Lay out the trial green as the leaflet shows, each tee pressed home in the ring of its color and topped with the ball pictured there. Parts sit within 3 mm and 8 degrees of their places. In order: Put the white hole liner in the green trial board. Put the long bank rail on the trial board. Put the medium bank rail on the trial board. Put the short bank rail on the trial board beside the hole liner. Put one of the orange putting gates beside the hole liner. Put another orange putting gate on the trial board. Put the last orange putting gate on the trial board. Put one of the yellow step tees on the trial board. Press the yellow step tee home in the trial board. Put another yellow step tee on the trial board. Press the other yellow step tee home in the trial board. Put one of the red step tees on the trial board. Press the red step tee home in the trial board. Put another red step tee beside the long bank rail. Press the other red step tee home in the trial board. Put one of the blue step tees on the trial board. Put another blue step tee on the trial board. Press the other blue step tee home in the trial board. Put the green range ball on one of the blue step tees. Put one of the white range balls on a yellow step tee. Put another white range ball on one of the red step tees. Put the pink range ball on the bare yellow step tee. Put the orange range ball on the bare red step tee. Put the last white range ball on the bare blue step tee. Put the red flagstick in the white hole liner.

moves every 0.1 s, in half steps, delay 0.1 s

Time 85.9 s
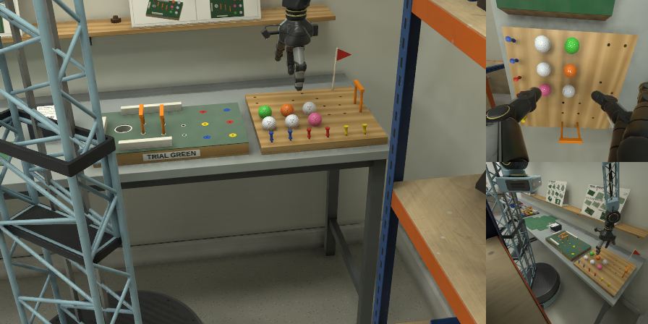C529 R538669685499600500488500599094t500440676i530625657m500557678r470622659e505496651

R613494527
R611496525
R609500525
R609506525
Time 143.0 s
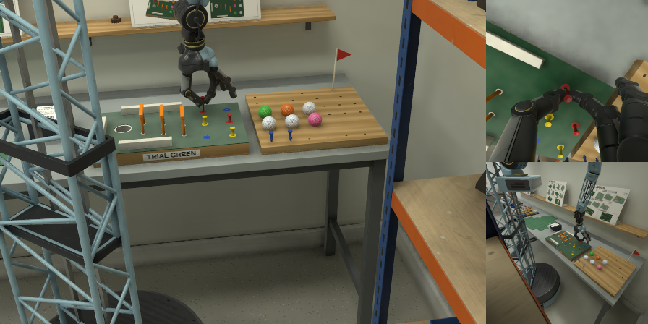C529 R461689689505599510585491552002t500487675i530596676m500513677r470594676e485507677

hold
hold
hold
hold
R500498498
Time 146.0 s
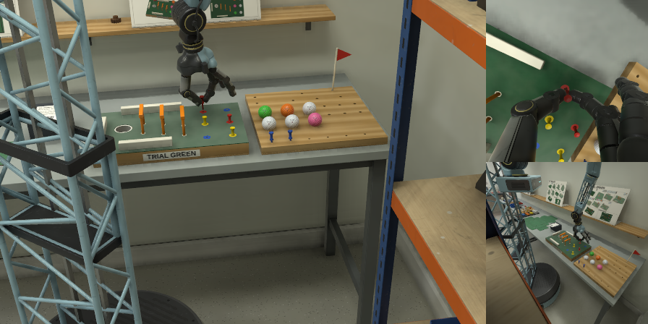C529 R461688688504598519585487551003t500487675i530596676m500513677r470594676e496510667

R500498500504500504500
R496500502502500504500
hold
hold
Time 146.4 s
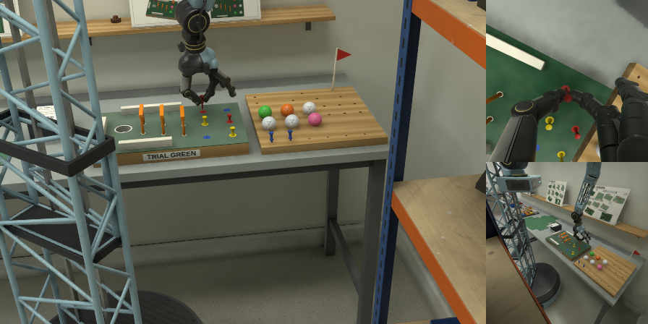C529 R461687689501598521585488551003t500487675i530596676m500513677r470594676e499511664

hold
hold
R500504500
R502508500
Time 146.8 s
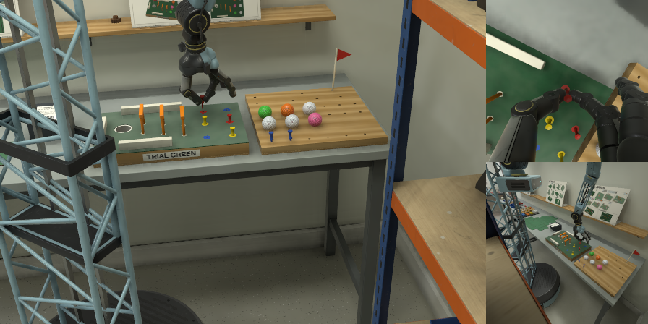C529 R461687689501598521585488551003t500487675i530596676m500513677r470594676e499511664

R500510500
R500510500
R500512500
R500498500
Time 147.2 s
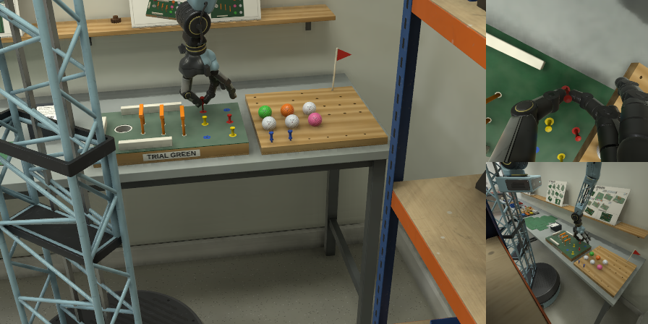C529 R461689688501598521585488551002t500487675i530596676m500513677r470594676e499513664

hold
hold
R500502500
hold
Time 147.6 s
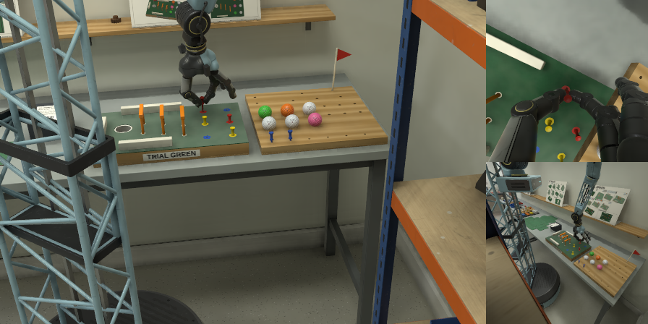C529 R461689688501598521585488551003t500487675i530596676m500513677r470594676e499512664

hold
R500498500498500498500
R500494500494500498500
R500494502486500496500
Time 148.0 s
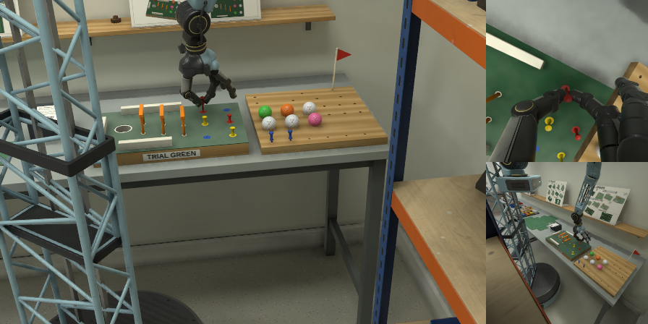C529 R461688688502598519585488551003t500487675i530596676m500513677r470594676e497511666

R498496502482500495500
R498498504482500495500
R500498502486500496500
hold
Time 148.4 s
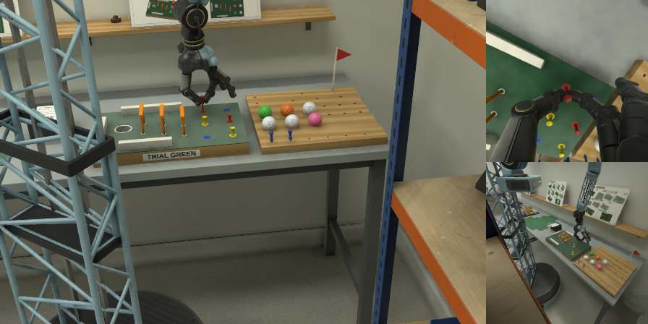C529 R461688689504599509585492552003t500487675i530596676m500513677r470594676e485506677

hold
R500500498
hold
hold
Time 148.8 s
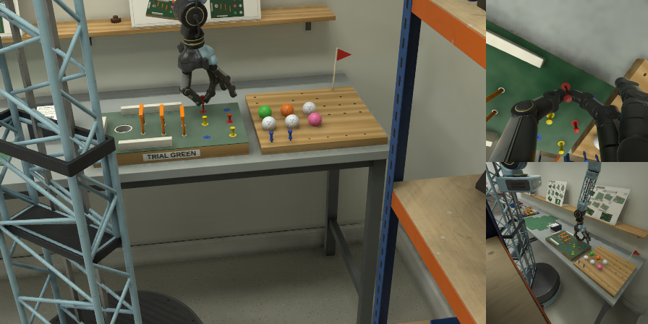C529 R461688688505600507585492552003t500487675i530596676m500513677r470594676e480505681

R500504500
R500508500
R500512500
R500512500
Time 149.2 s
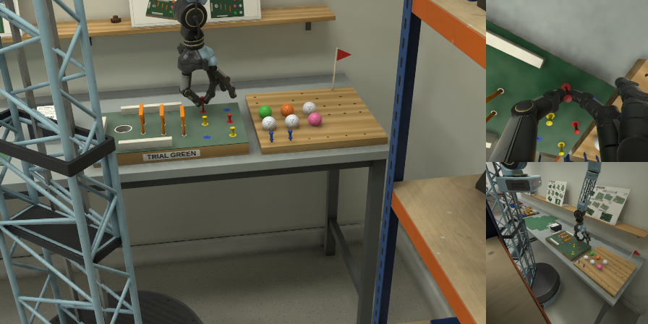C529 R461689689505600507585492552003t500487675i530596676m500513677r470594676e480506681

R500510500
R500510500
R500512500
R500512500
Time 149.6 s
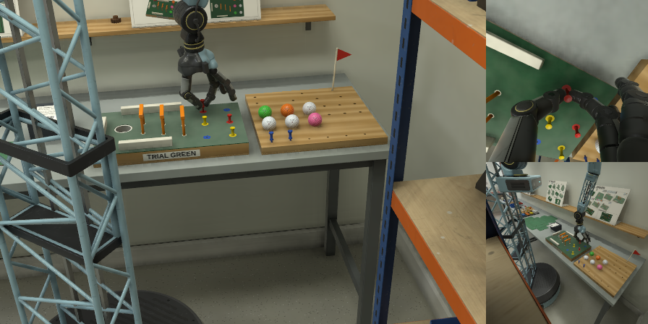C529 R461691689505600507585492552003t500487675i530596676m500513677r470594676e480508681

R500510500
R500508500
R500506498
hold
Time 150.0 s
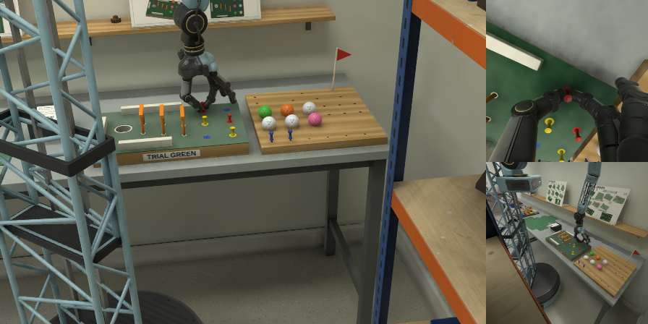C529 R461693689505600507585492552003t500487675i530596676m500513677r470594676e481511681

hold
hold
Rt500504499m500494498
R500502500t500501500m500499500
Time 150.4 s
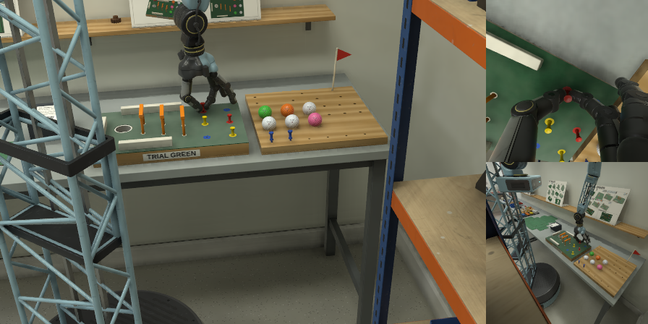C529 R461693688505600507585492552003t500487676i530596676m500513677r470594676e481511681

Rt500499500m500501500
hold
Rt500498499m500500499
Rt500498500i500502499m500501500r500502499
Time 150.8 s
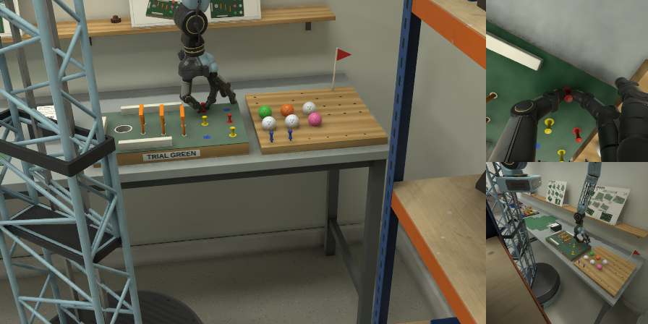C529 R461694688505600507585492552006t500486675i530596676m500515678r470594676e481511681

Rt500493500i500504498m500505500r500504498
R500498500t500488500i500516491m500509500r500514493
R500488500t500487500i500520488m500507500r500522488
R500476500i500519487m500503500r500520488
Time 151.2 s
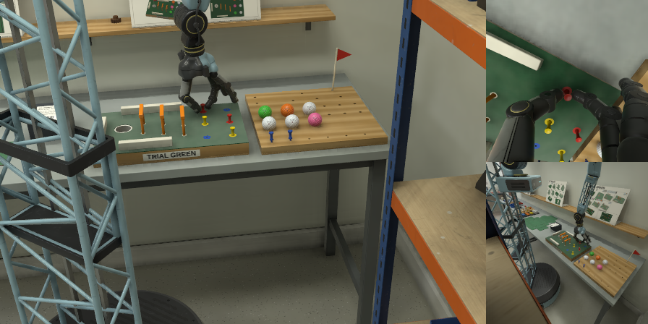C529 R461693688505600507585492552022t500476675i530609669m500522678r470608670e481510681

R502466500t500498501i500513490r500514490
R506464504t500501501i500509493r500509493
R514472508t500502501r500506495
R522482513t500502500i500503497
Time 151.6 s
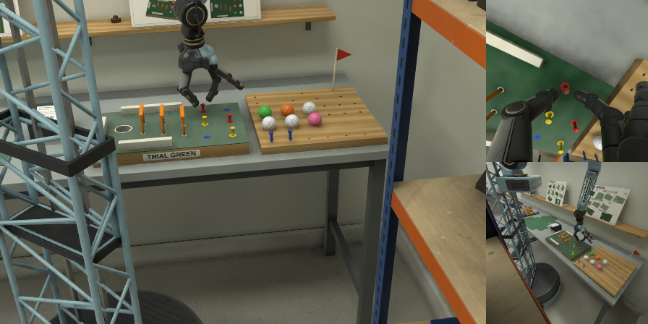C529 R462687689505600507585492552025t500474676i530623659m500522678r470622659e480505681

R526494513r500502498
R524504513
R514514508
R506520504
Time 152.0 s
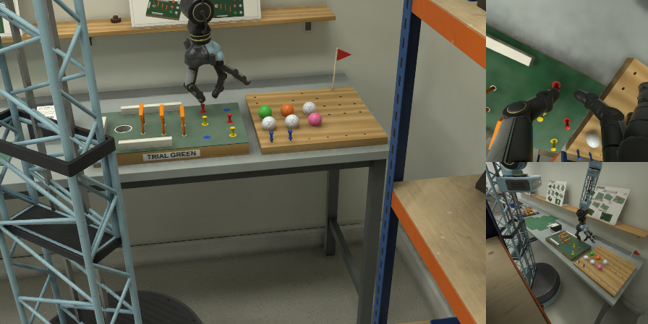C529 R467686692505600507585492552024t500475676i530624657m500522678r470624657e479502681

R500514500
hold
hold
R502498500t500499501
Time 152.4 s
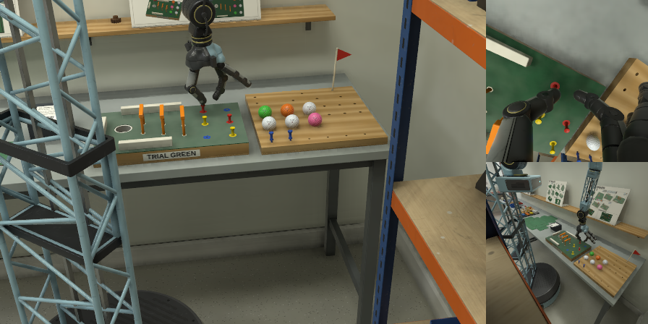C529 R467688692505600507585492552023t500476675i530624657m500522678r470625657e479504681

R506486498
R520476485
R539470467
R559474450500504500500
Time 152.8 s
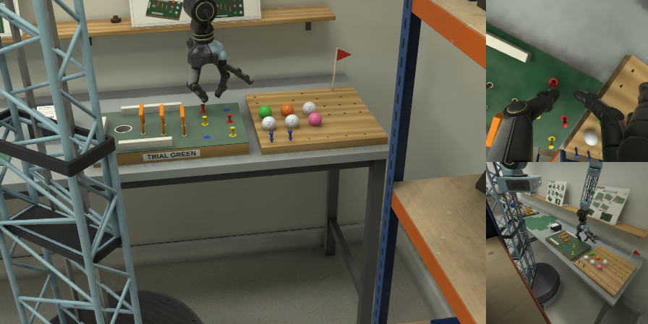C529 R470684690505600507585492552024t500475676i530624657m500522678r470625657e480501680

R574482440500508500500
R580492436498512500500
R584496436498514500500
R584498434498514500500
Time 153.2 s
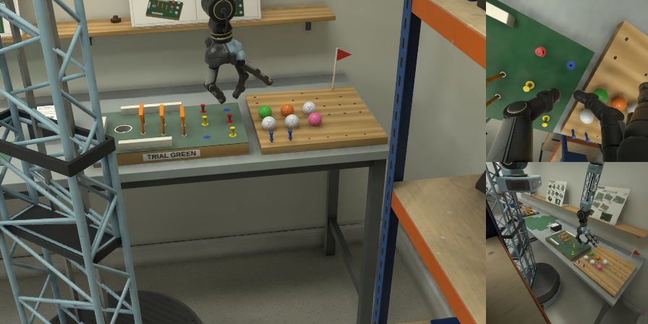C529 R487681676506600506589492546024t500475676i530624657m500522678r470625657e494497665

R584498432498512498500
R584500434498512498500
R582500434498512500500
R584502434498514500500
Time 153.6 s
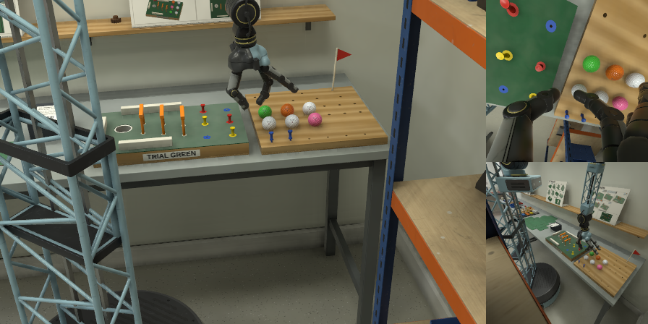C529 R504681662507600504592492538024t500475676i530624657m500522678r470625657e504496652

R582504434498514498500
R580512436498512498500
R576518440498508498500
R559528452
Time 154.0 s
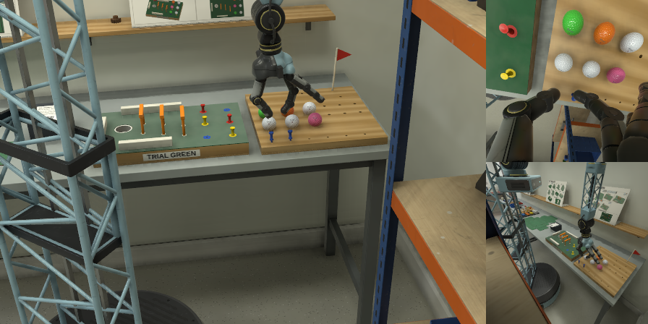C529 R521683649508600502595492530024t500475676i530624657m500522678r470625657e512499641

R541534467500502500500
R521532483
R508524494
R498514500
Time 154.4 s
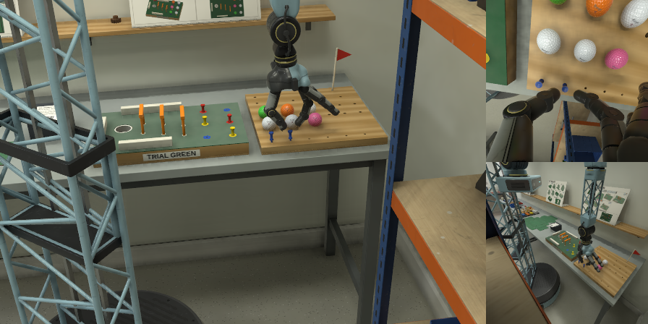C529 R527689644508600502595492529024t500475676i530624657m500522678r470625657e515504636

hold
hold
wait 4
R498506500
R498514500
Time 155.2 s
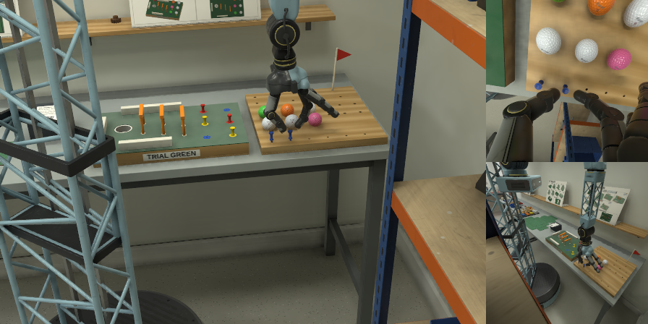C529 R527690644508600502595492529024t500475676i530624657m500522678r470625657e515506637

R498524500
R500530500t500502500
R498528500t500506500m500496501
R500518500
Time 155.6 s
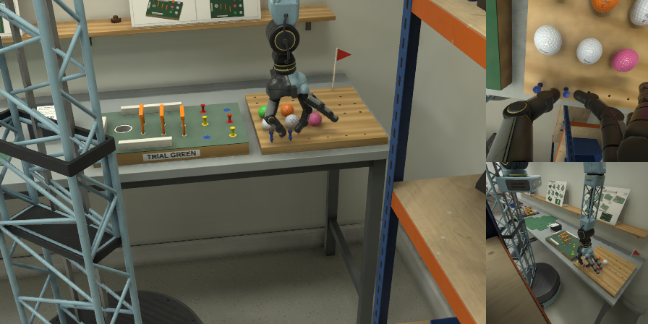C529 R527695644508600502595492529023t500476676i530624657m500522678r470625657e516511637

Rt500506500m500496500
Rt500506500m500494500
Rt500505500m500494500
Rt500505500m500495500
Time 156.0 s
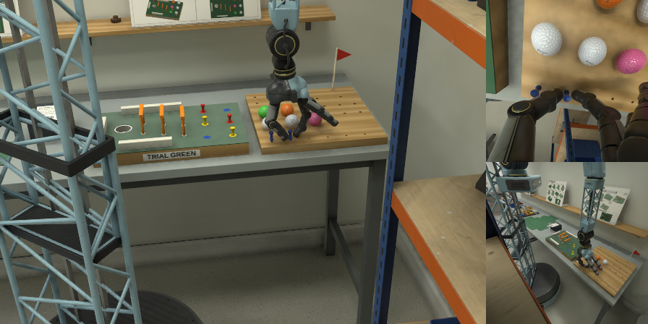C529 R527697645508600502595492529010t500483676i530624657m500516678r470625657e516512637

R500500500t500505500m500494500
Rt500501499m500498499
Rt500503498i500498502m500493497r500498502
Rt500506497i500495505m500488495r500493506
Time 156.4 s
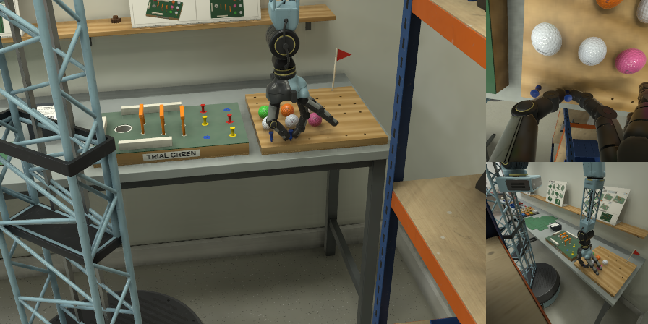C529 R527697645508600502595492529005t500485676i530624657m500514679r470625657e516512637

Rt500509496i500493506m500486494r500493506
Ri500492506r500492506
R500498500i500492506r500492506
R500490500i500492506r500492506
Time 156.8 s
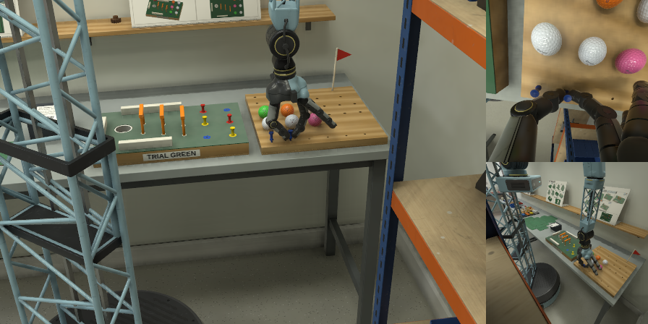C529 R527697645508600502595492529003t500486675i530616664m500512678r470616664e516512637

R498476500i500492505r500492505
R494458500i500492505r500492505
R486444502i500492505r500492505
R468438501i500492505r500492505
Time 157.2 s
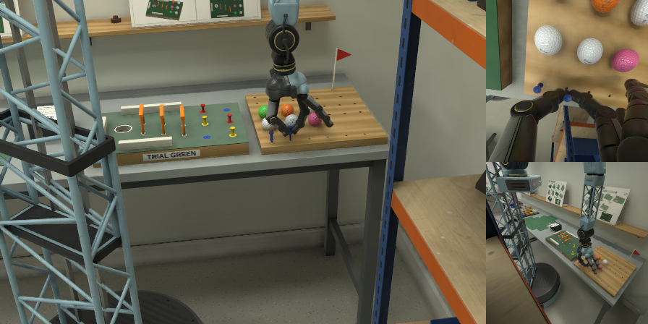C529 R526691644508600502595492529002t500486675i530607670m500512678r470607670e515505637

R452442501i500492504r500492504e488442498
R450458499500496500500
R456474499500492500500
R458484499502482502500i500496501r500496501
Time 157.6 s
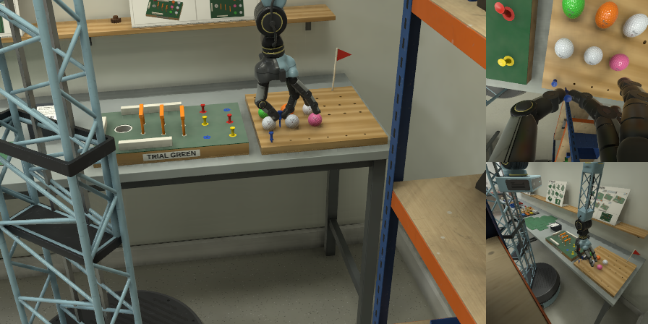C529 R517680644509600503595491531002t500486675i530598675m500512678r470598675e513495636

R452486501502472502500
R440486498502466502500
R426486498504464500500
R412488500504462500500
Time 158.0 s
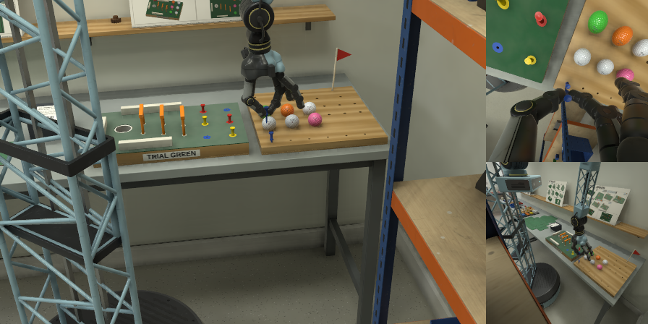C529 R506677644507600506587491549002t500486675i530594676m500512678r470594676e513493634

R404490499504462502500
R408494501504462502500
R418496500502462502500
R434498500502466502500
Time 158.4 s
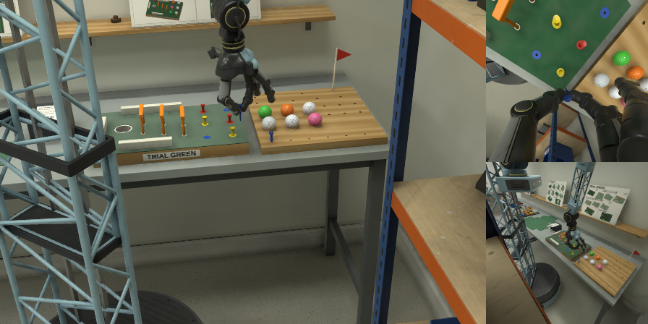C529 R487675644504599510570490571002t500486675i530594676m500512678r470594676e512495638

R448500499502470502500
R454504499502480500500
R452506499502490500500
R450516501
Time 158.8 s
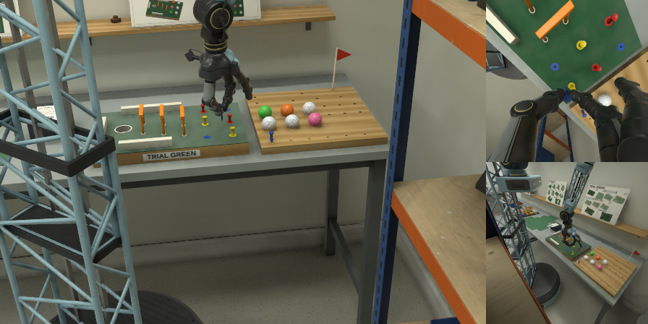C529 R476676644502599512555489582002t500486675i530594676m500512678r470594676e510498643

R450526499
R466532499
R488526502
R500516500
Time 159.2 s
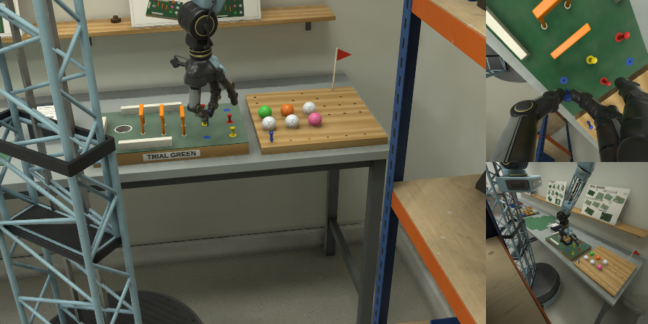C529 R467680644502599512555489583002t500486675i530594676m500512678r470594676e510505647

hold
hold
R500498502500498500500
hold
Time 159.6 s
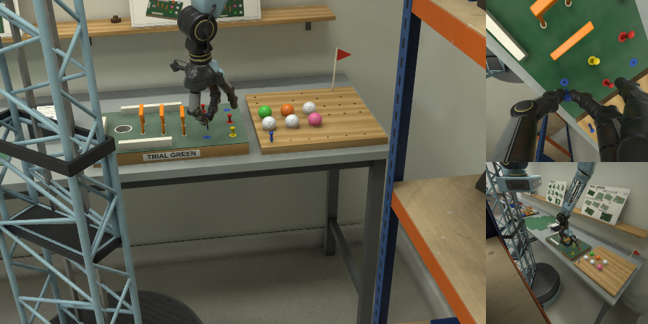C529 R467682644502599512555489583002t500486675i530594676m500512678r470594676e510507647

R500500500
hold
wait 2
R498502500
R498506500
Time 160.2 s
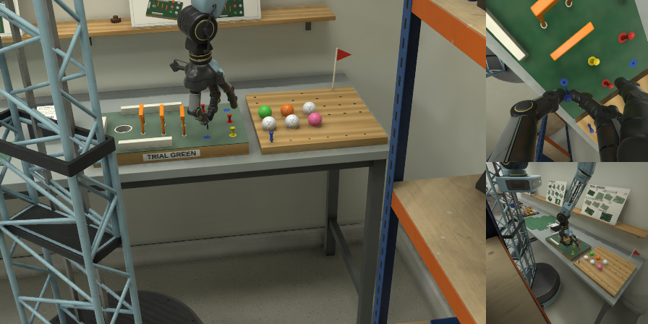C529 R467682644502599512555489583002t500486675i530594676m500512678r470594676e510507647

R498510502498500502500
R498512502
R498510502
R498510500e504512496
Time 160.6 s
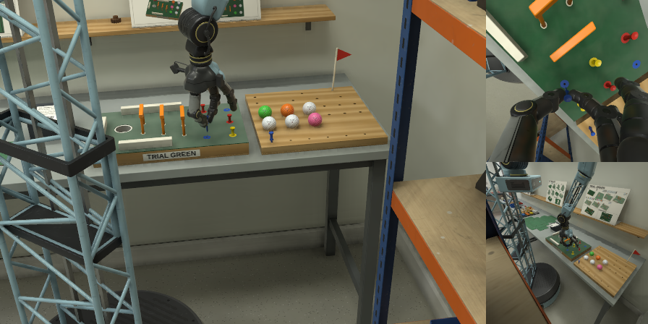C529 R467684644501599511555490583002t500486675i530594676m500512678r470594676e510508648

R498510500
R498510500
R500508502
R500510500
